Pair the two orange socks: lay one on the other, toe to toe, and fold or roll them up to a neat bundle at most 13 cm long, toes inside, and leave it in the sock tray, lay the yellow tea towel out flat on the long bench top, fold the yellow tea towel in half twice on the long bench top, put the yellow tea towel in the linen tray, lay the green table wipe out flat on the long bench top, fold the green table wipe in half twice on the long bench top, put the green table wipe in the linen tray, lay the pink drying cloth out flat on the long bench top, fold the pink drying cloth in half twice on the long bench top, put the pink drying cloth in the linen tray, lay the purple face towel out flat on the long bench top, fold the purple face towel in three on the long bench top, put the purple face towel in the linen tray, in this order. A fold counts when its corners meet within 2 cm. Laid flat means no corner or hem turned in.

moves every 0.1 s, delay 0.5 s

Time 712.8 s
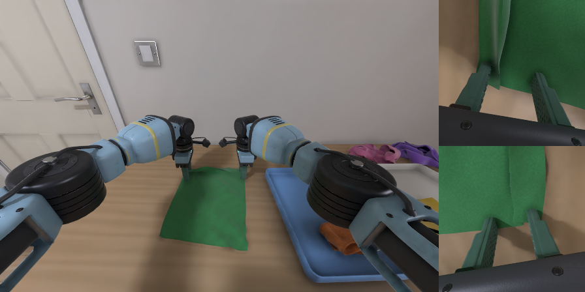C533 R526604365499600499499501600036e553547295 L469605365500600499502499400048e437545296 E500532

R504479492502500501500 L496480492
R509482490 L490482490501500499500e475486497
R514481486500500502500 L484480486
R516478482500500502504 L482478481500500498495
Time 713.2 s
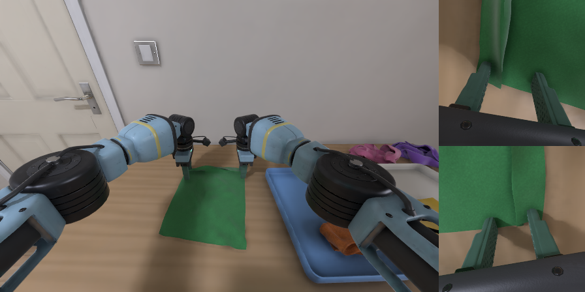C533 R526602365500600502499498600036e557545295 L469602365500600501502501400048e435544295 E500532

R517482476500500502500e543488493 L482482475500500498500
R515484471500500502500 L485487471500500498500
R512489467499500502500 L488491466
R509494465 L491495463499500498500e466494485
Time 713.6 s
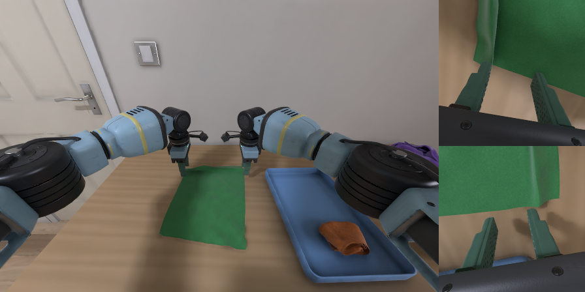C533 R529594361499600504499496600036e571541295 L465595361500600504502504400048e423539294 E500532

R507496464499500501500 L494498463
R505498465 L496499464499500499497
R504500472 L498500472
R502500482 L499499482
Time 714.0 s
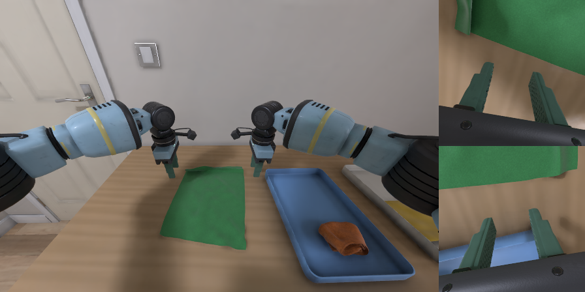C533 R536588347496600504499496600040e589537291 L458589347503600504502504400043e406536289 E500532

R500500491 L500500491
hold
R500500500
hold
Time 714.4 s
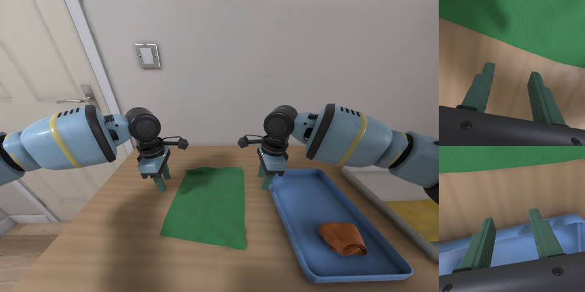C533 R538588335495600504499496600040e601538287 L456589334504600504502504400040e395536283 E500532

R499500498500500500490 L501500499500501500490
R491501487500502500500 L503501491500503501500
R483502476499505499486 L505502483499505502480
R479504471498506498500 L505504479498506502500
